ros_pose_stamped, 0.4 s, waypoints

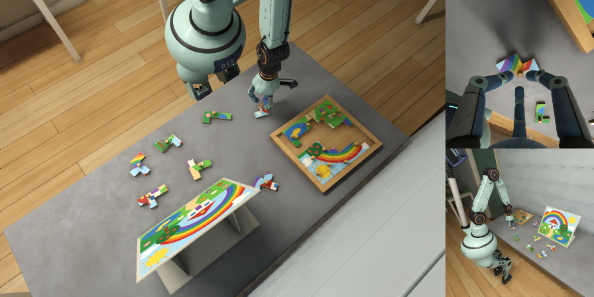R 290 -34 51, -1 0 -100, 19 -98 0, 26, tips 0 -21 146, 18 11 147, -18 10 147. Base. Camera 679 -517 932, -34 25 -91, 63 78 -2
pose: {position: {x: 0.2903, y: -0.0344, z: 0.0514}, orientation: {x: -0.995, y: -0.096, z: 0.003, w: 0.001}}
gripper: {position: 0.0263}
thumb: {thumb_x: 0.0000, thumb_y: -0.0213, thumb_z: 0.1465}
index: {index_x: 0.0184, index_y: 0.0107, index_z: 0.1468}
middle: {middle_x: -0.0182, middle_y: 0.0101, middle_z: 0.1466}
base: {forward: 0.0000, left: 0.0000, turn_left: 0.000}

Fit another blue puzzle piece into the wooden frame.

pose: {position: {x: 0.2924, y: -0.0341, z: 0.0275}, orientation: {x: -0.995, y: -0.095, z: 0.000, w: -0.003}}
thumb: {thumb_x: 0.0000, thumb_y: -0.0220, thumb_z: 0.1466}
index: {index_x: 0.0192, index_y: 0.0108, index_z: 0.1470}
middle: {middle_x: -0.0189, middle_y: 0.0104, middle_z: 0.1467}
base: {forward: 0.0000, left: -0.0002, turn_left: 0.000}
